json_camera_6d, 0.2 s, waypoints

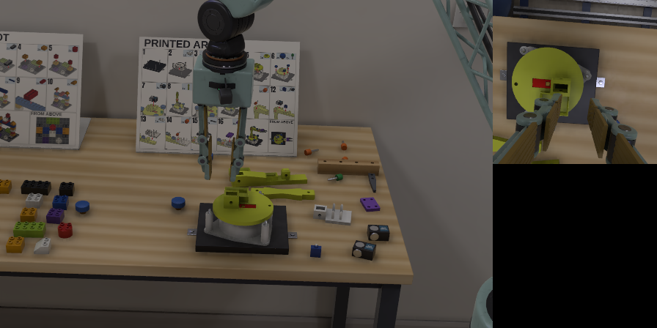R -55 7 1766, -5 87 49, -100 -7 4, 41. Base. Camera 1813, 4 -88 -48
{"arm": {"position": [-0.055, 0.007, 1.766], "rotation": [-0.069, 0.482, -0.874, -0.997, -0.073, 0.038], "gripper": 0.041}, "base": [0.000, 0.000, 0.000]}

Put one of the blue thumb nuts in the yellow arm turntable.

{"arm": {"position": [-0.132, 0.015, 1.838], "rotation": [-0.151, 0.470, -0.869, -0.988, -0.109, 0.112], "gripper": 0.044}, "base": [0.000, 0.000, 0.000]}
